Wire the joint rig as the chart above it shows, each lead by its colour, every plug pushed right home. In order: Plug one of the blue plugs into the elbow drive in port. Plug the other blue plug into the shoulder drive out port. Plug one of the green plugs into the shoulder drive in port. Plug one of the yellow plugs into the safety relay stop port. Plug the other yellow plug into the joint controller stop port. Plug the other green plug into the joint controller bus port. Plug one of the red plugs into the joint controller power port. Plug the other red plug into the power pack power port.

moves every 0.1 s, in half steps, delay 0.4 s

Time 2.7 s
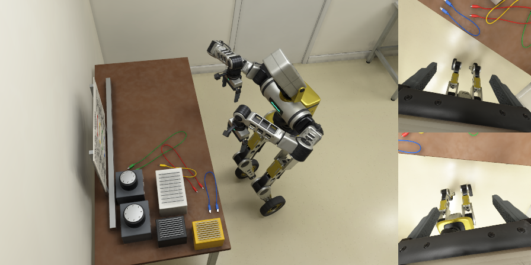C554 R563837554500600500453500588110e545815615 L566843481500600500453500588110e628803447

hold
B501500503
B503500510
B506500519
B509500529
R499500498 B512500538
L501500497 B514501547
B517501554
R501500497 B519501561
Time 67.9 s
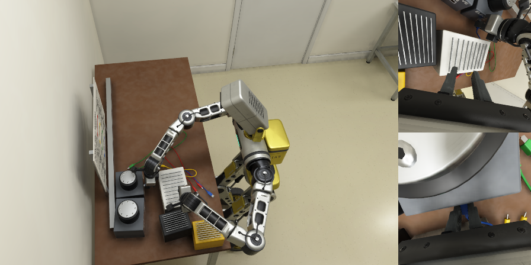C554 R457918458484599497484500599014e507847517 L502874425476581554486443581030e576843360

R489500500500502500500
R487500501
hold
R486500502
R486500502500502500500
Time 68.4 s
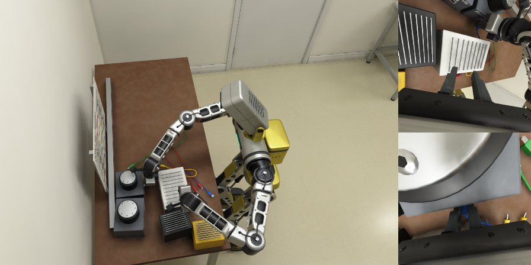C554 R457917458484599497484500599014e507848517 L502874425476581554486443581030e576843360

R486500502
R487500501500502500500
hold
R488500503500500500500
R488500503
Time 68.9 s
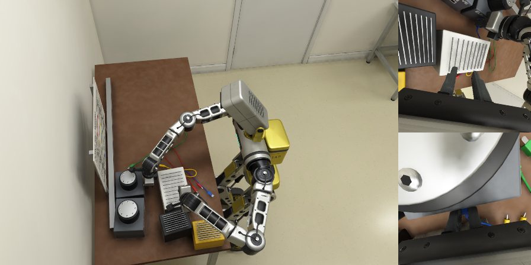C554 R456917458486599498485500599014e508848515 L502874425476581554486443581030e576843360

R487500501498502501500
R486502502498502501500
hold
R486502502501502502500
R497502499500500500500
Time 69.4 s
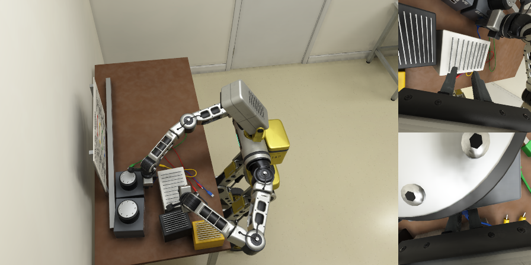C554 R456917458488599498485500599014e509849513 L502874425476581554486443581030e576843360

hold
hold
hold
hold
hold
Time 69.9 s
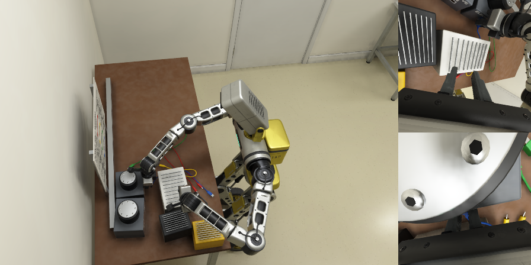C554 R456917458490599498485500599014e509849512 L502874425476581554486443581030e576843360

R500502500
hold
R502502499
R504502500
hold
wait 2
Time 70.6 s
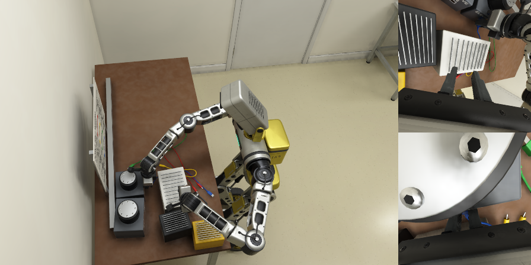C554 R456917458489599498485501599014e508849513 L502874425476581554486443581030e576843360

hold
hold
R504502498501500497514
R502502499
hold
hold
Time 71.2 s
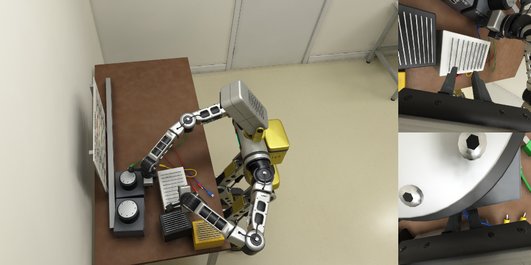C554 R456917458489599497485501599014e508849513 L501874425477581554486443581030e576843360

hold
R503488501
R505474502
R510458502
R514450503
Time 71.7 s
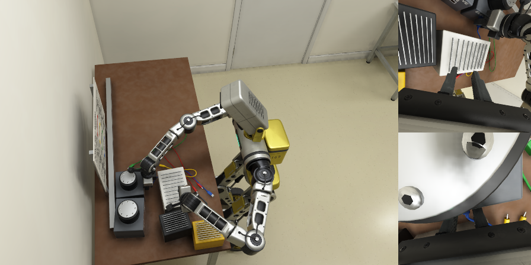C554 R456917458490599498485501599028e509849512 L502874425476581554486443581030e576843360

R516446502
R514448503
R514454503
R513460501
R512470502
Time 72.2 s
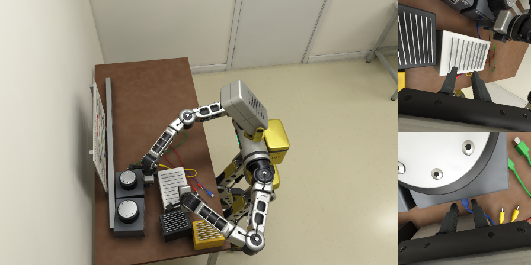C554 R458909458489599498485501599028e507844517 L502874425476581554486443581030e576843360

R508480503
R504490500
hold
R500500500
hold
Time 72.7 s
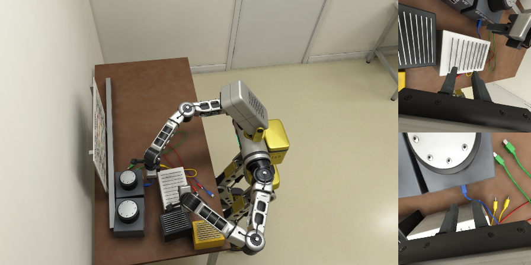C554 R462897459489599498485501599028e506836521 L502874425476581554486443581030e576843360

R501500502
R514496512500496500500
R527490523500488500500
R541486537500482500500
R553482543499478498500
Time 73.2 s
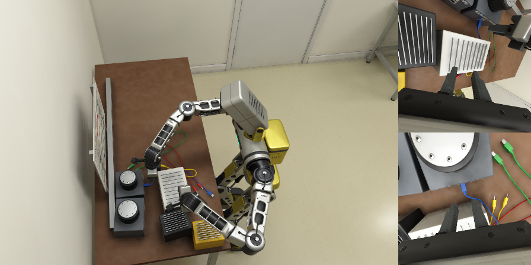C554 R463896459490599498485501599028e506835522 L502874425476581554486443581030e576843360

R558482545501476497500
R559486543502476499500
R559490538501476497500
R559492532501474497500
R559496523503474497500e505486533
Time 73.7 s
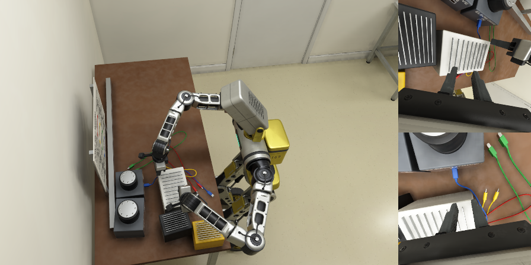C554 R473893468490599496471501596028e504831535 L502874425476581554486443581030e576843360

R561500516503472497500
R561504511503470497500
R558504510504470498500
R557502511504470498500
R558500510503470497500
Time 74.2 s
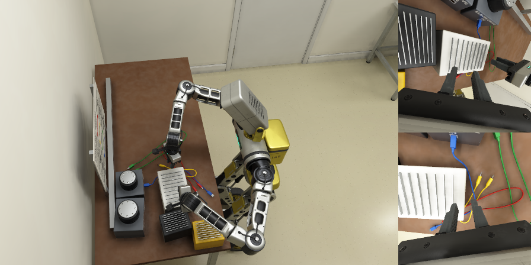C554 R489891476492600495449500586028e504827549 L502874425476581554486443581030e576843360

R558498510503470497500
R556500509503470497500
R555502507503468497500
R555506507503468497500e502494495
R554508506503470497500
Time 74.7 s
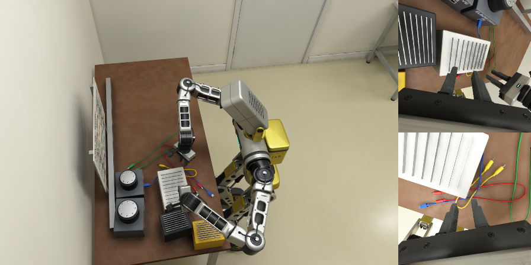C554 R505891479495600496426499567028e505826552 L502874425477581554486443581030e576842360

R554510504504470498500
R548510502504472498500
R541512500503476497500
R530510500501482497500
R522506500500488500500
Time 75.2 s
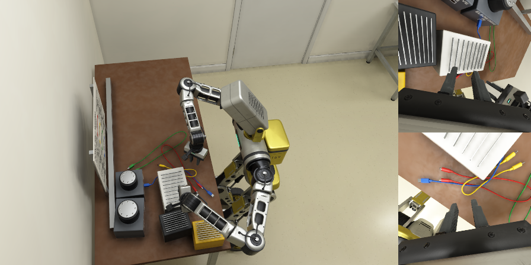C554 R520892481499600498410499543028e505825552 L502874425476581554486443581030e576843360

R511502500
hold
R500500500
hold
hold
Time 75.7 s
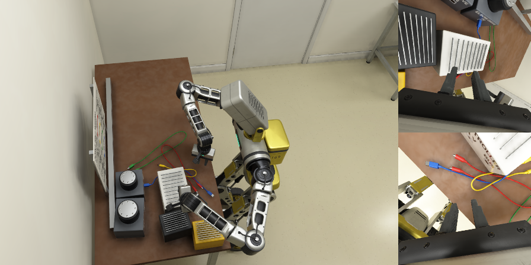C554 R529895481499600500403500526028e505826548 L502874425476581554486443581030e576843360

R503500497501506497500
R505500491502516499500
R507500486500524500500
R510500483500530500500
R512502482500532500500
R512504482500534500500
R509504481500534500500
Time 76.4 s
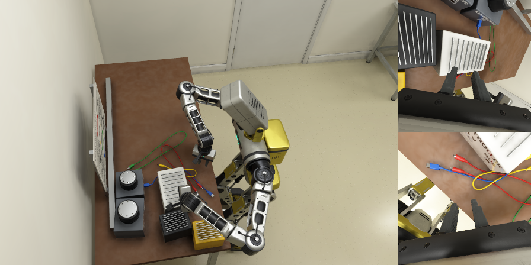C554 R530895480500600500406500534028e504826546 L502874425477581554486443581030e576843360

R511506480500532500500
R512506482500532500500e503492477
R510506483500534500500
R509506481498534501500
R511508480498532501500
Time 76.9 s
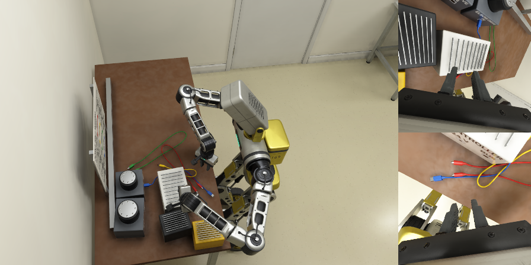C554 R533895475500600500421500561028e505826540 L502874425476581554486443581030e576843360

R509508481500532500500
R508508482500532500500
R509508481500532500500
R509508481500534500500
R509510481499534498500
